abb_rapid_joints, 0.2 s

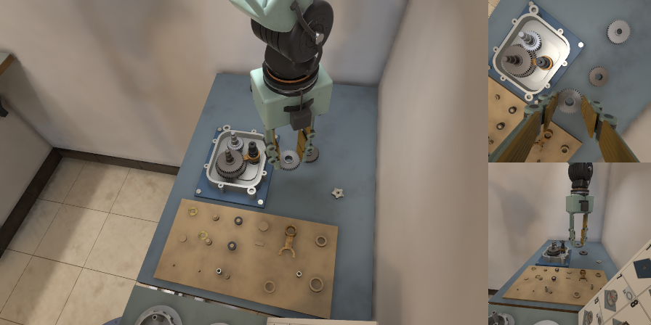R joints 38 40 108 0 31 -68, 614 -460 118, 0 -1 -100, 50 -87 1, 49. Torso joints 155. Camera 213 -510 733, 50 20 -84, 23 -97 -10
MoveAbsJ [38.1,40.1,108.0,-0.4,31.4,-67.6], vmax, fine, tool0;
g_MoveTo 49.0;
Set_torso [155.0];

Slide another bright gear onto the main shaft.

MoveAbsJ [35.7,37.9,108.5,0.1,33.7,-65.7], vmax, fine, tool0;
g_MoveTo 40.4;
